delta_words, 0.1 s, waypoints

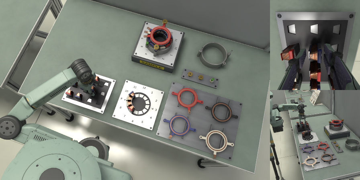R -229 1132 385, 0 100 0, -33 0 -95, 42. Base. Camera 1193, 0 95 31, 100 0 0

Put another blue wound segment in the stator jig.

R down 8 tipaway 0 B500500500
